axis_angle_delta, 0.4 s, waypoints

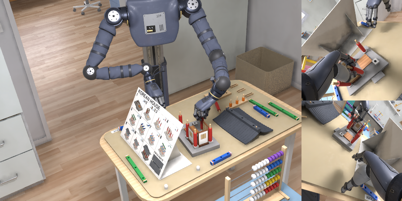R 333 -45 102, 0 0 -100, 96 29 0, 96, tips 15 -12 123, 21 106 124, 4 106 125, -13 107 122, -28 104 102. L 567 147 140, 0 0 -100, -5 100 0, 12, tips 15 -33 124, 24 -61 125, 6 -60 125, -10 -42 58, -21 -41 53. Base. Camera 2047 -252 1263, -83 8 -55, 15 98 -9

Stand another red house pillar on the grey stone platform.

right position: 0.0 0.0 0.0; thumb: 0.0 0.0 0.0; ring: 0.0 0.0 0.0
left position: 0.2 -0.1 0.0; rotation: -0.40 -0.92 0.01 0.8; gripper: 0.0; thumb: 0.0 -0.5 -0.1; index: -0.1 0.4 -0.1; middle: 0.0 0.2 -0.1; ring: 0.0 0.0 0.1; little: 0.0 -0.1 0.0
base: 0.0 0.0 0.1
